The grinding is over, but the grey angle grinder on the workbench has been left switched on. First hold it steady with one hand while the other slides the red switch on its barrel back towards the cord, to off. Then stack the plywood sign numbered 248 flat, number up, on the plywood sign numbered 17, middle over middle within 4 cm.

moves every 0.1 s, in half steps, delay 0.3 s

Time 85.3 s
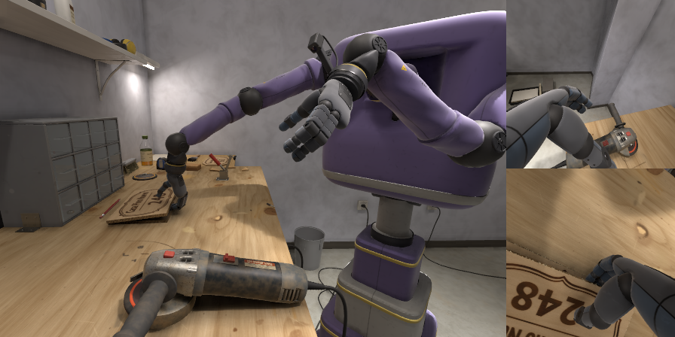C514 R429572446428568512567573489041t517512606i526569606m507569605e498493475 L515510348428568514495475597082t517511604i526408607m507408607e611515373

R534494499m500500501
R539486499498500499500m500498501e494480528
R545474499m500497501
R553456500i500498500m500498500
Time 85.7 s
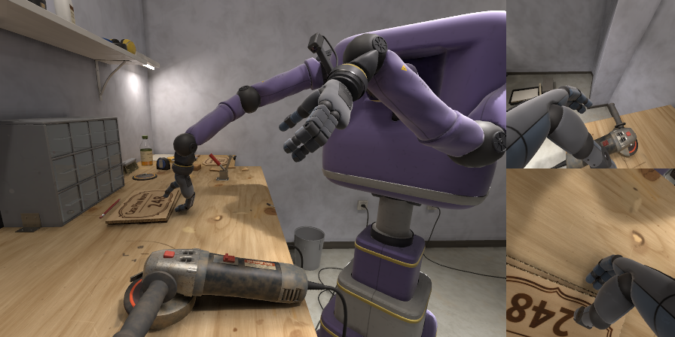C514 R435573446428568512567573490043t517512606i526571606m507571606e497491482 L515510348428568514495475597082t517511604i526408607m507408607e611515373

R560440498
R558430497
R556426498
R554426498
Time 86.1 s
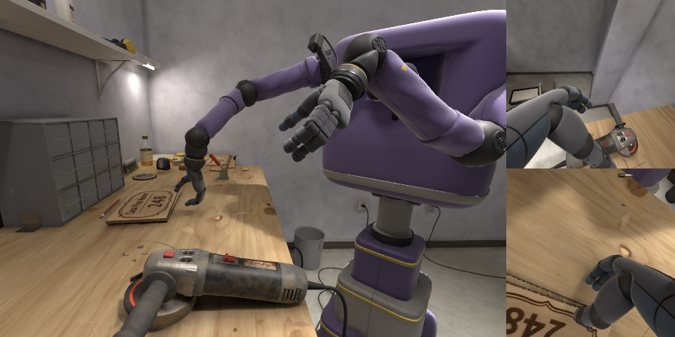C514 R445566445428568512567573489040t517512606i526568607m507568607e496485491 L515510348428568514495475597082t517511604i526408607m507408607e611514373

R551428499
R543436498
R535446497
R526460499
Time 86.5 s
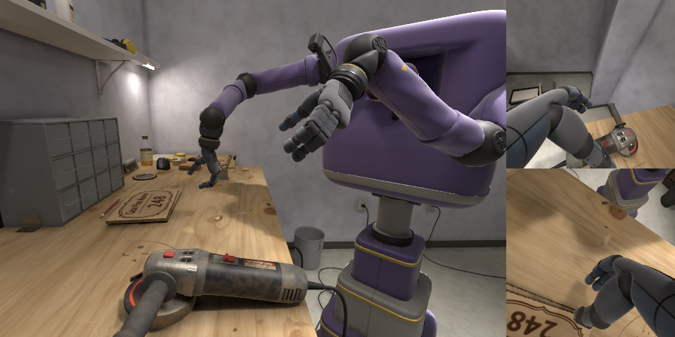C514 R456551445427568511567573489040t517512606i526568606m507568606e495477501 L515510348428568514495475597082t517511604i526408607m507408607e611514373

R520472498
R513484500
hold
hold
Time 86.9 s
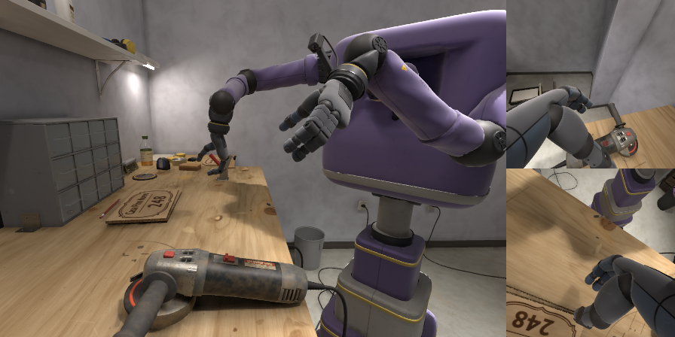C514 R463541445427568512567573489040t517512606i526568606m507568606e496473506 L515510348428568514495475597082t517511604i526408607m507408607e611514373

hold
hold
hold
R503498499
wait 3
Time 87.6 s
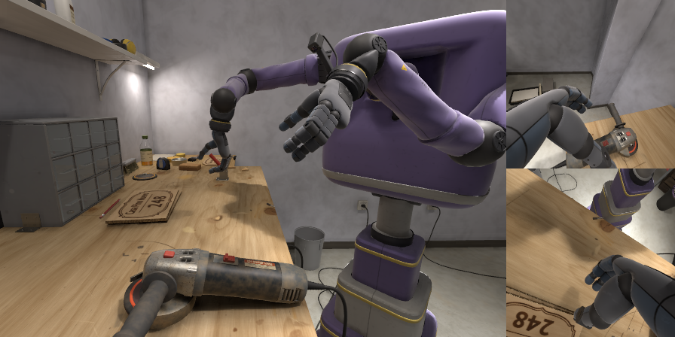C514 R464540445428568512567573489040t517512606i526568606m507568606e496473506 L515510348428568514495475597082t517511604i526408607m507408607e611514373

hold
hold
hold
hold
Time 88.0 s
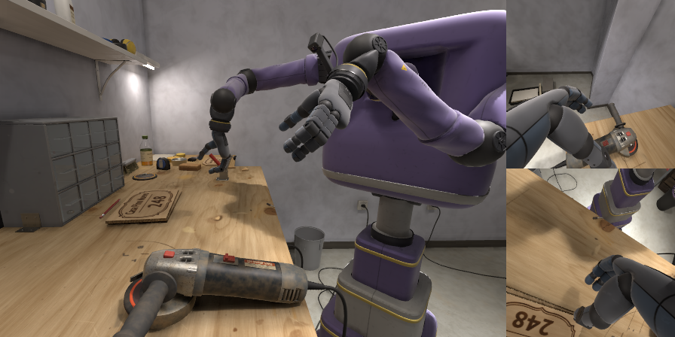C514 R464540445428568512567573489040t517512606i526568606m507568606e496473506 L515510348428568514495475597082t517511604i526408607m507408607e611514373

hold
hold
hold
hold
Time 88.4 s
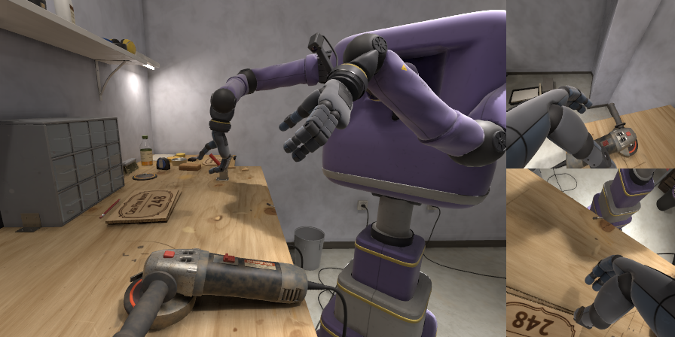C514 R464540445428568512567573489040t517512606i526568606m507568606e496473506 L515510348428568514495475597082t517511604i526408607m507408607e611514373

done
